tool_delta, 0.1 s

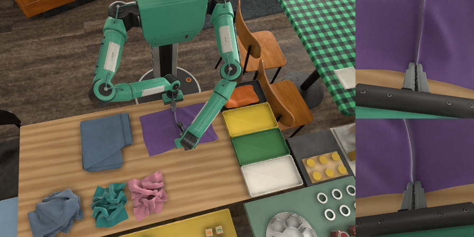R 18 1278 635, 7 96 -25, -96 0 -27, 3. L 75 1277 426, -7 97 25, 96 0 27, 3. Base. Camera 1293, 3 91 41, 100 -3 0

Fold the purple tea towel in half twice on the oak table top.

R504501490500500500501 L504500486500500500501 B500500500
